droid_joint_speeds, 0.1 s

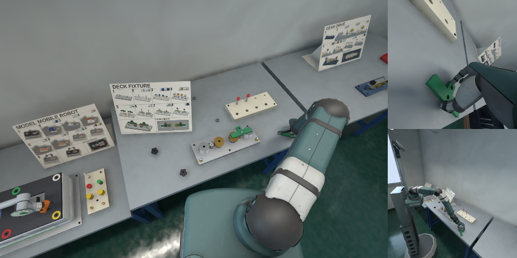R joints 36 79 75 -15 -29, 587 -387 15, -7 -31 -95, 97 -23 1, 33, tips 14 13 124, 15 79 125, 7 45 63. Torso joints 860. Base. Head 2 58. Camera 9 175 947, 53 2 -85, 3 -100 0

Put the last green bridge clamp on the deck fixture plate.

[0.05, -0.04, 0.01, 0.10, 0.52, 0.81, 0.000, 0.000, 0.000, 0.000, 0.000, 0.000, 0.000, 0.000, 0.000, 0.000, 0.000, 0.000, 0.00, 0.00, 0.00]
